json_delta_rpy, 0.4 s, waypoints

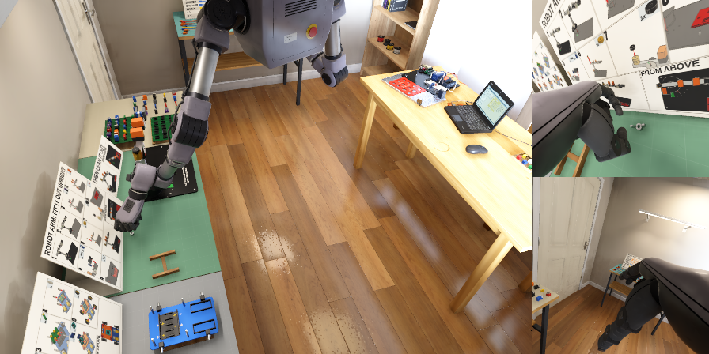R 473 -277 1247, 43 27 -86, 90 -22 38, 96, tips 15 -12 123, 26 105 124, 5 106 125, -16 106 122, -40 102 103. L 31 664 875, 0 0 -100, 34 -94 0, 11, tips 16 -28 108, 22 -65 110, 5 -44 74, -11 -40 66, -27 -37 59. Base. Camera -959 763 1947, 59 -43 -69, -59 -81 0

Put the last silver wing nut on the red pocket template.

{"right": {"position": {"x": -0.2, "y": 0.1, "z": -0.2}}, "left": {"position": {"x": 9.8, "y": 5.3, "z": -51.2}, "rotation": {"roll": 0.1, "pitch": -0.3, "yaw": 0.4}, "thumb": {"thumb_x": 0.0, "thumb_y": 0.2, "thumb_z": 0.1}, "index": {"index_x": -0.2, "index_y": 0.4, "index_z": 0.1}, "middle": {"middle_x": 0.0, "middle_y": -0.1, "middle_z": -0.4}, "ring": {"ring_x": 0.0, "ring_y": 0.2, "ring_z": 0.0}, "little": {"little_x": -0.2, "little_y": 0.0, "little_z": -0.6}}}
